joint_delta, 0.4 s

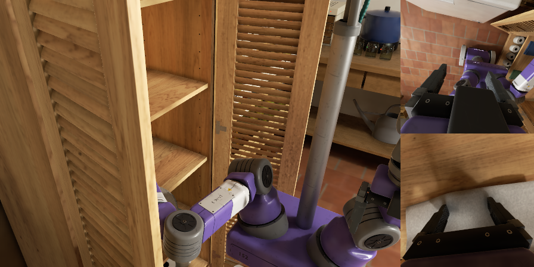R joints -3 88 -115 124 -79 -66 -33, 225 -578 803, -2 -51 -86, -100 2 1, 90. L joints -54 -7 -25 87 -22 109 24, 289 201 1164, 0 0 -100, 0 -100 0, 94. Torso joints 83. Camera 800 161 1610, -71 -48 -51, -56 83 0

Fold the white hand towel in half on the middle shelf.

R541486514460524511472500 L499502501499500500501500
